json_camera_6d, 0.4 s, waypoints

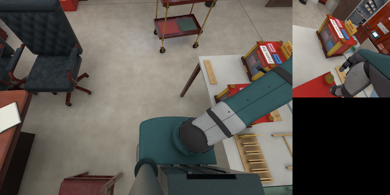R 709 -90 783, 1 42 91, 84 -49 21, 27, tips 15 18 124, 15 76 125, 6 44 74. Base. Head 0 66. Camera 1716, 0 -41 -91
{"arm": {"position": [0.709, -0.090, 0.783], "rotation": [-0.535, -0.765, 0.359, 0.845, -0.491, 0.213], "gripper": 0.027, "thumb": [0.015, 0.018, 0.124], "index": [0.015, 0.076, 0.125], "middle": [0.006, 0.044, 0.074]}, "base": [0.000, 0.000, 0.000], "head": [-0.001, 1.151]}

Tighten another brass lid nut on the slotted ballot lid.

{"arm": {"position": [0.725, 0.042, 0.710], "rotation": [-0.328, -0.857, 0.398, 0.945, -0.299, 0.134], "gripper": 0.027, "thumb": [0.015, 0.018, 0.124], "index": [0.015, 0.077, 0.125], "middle": [0.006, 0.044, 0.074]}, "base": [0.000, 0.000, 0.000], "head": [-0.002, 1.150]}
